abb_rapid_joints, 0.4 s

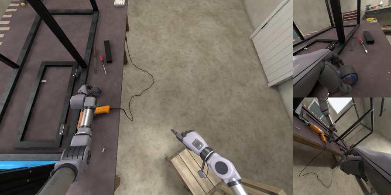R joints -44 30 118 -101 24 101, 270 -189 189, 39 14 -91, 61 70 37, 0, tips 33 78 95, 26 110 122, 5 40 64, -11 38 58, -27 36 54. L joints 19 10 52 0 -29 51, 601 378 48, 28 -31 -91, -74 -67 0, 62, tips 15 -8 125, 24 -86 125, 5 -85 125, -14 -86 122, -35 -82 111. Torso joints 521. Base. Camera 216 -1 908, 36 0 -93, -1 -100 0
T_ROB_R: MoveAbsJ [-44.0,30.1,118.0,-100.9,24.2,100.7], vmax, fine, tool0;
T_ROB_R: g_MoveTo 0.0;
T_ROB_R: Set_thumb [33.1,78.2,95.0];
T_ROB_R: Set_index [26.4,109.9,121.6];
T_ROB_R: Set_middle [5.0,40.3,63.9];
T_ROB_R: Set_ring [-11.3,37.8,58.4];
T_ROB_R: Set_little [-26.8,36.0,54.1];
T_ROB_L: MoveAbsJ [19.3,9.7,52.1,0.0,-28.6,50.7], vmax, fine, tool0;
T_ROB_L: g_MoveTo 62.0;
T_ROB_L: Set_thumb [15.0,-8.4,124.6];
T_ROB_L: Set_index [24.0,-85.6,125.4];
T_ROB_L: Set_middle [5.0,-85.3,125.4];
T_ROB_L: Set_ring [-14.2,-85.5,121.9];
T_ROB_L: Set_little [-35.4,-82.1,110.9];
Set_torso [520.8];
Set_base [0.0,0.0,0.0];

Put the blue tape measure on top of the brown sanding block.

T_ROB_R: Set_thumb [33.5,78.9,94.7];
T_ROB_R: Set_index [26.2,109.6,120.9];
T_ROB_R: Set_middle [5.0,40.0,63.5];
T_ROB_R: Set_ring [-11.0,37.8,58.3];
T_ROB_R: Set_little [-26.5,36.1,54.0];
T_ROB_L: MoveAbsJ [21.7,12.8,51.3,21.1,-30.8,25.0], vmax, fine, tool0;
T_ROB_L: Set_index [24.3,-85.1,125.4];
T_ROB_L: Set_middle [5.0,-85.6,125.4];
T_ROB_L: Set_ring [-14.6,-85.3,121.9];
T_ROB_L: Set_little [-36.2,-86.5,109.4];
Set_base [-0.2,0.0,0.0];
